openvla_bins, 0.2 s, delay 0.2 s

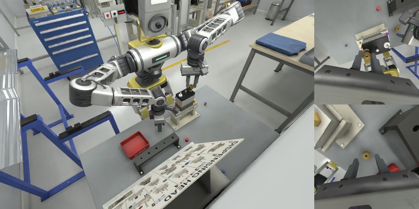R 12 111 801, 5 68 73, 8 73 -68, 49. L 167 -95 732, 5 68 73, -100 4 3, 25. Base. Camera 714, -5 -68 -73

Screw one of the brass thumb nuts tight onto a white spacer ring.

128 128 128 128 128 128 113 128 129 128 132 185 189 0 128 128 128
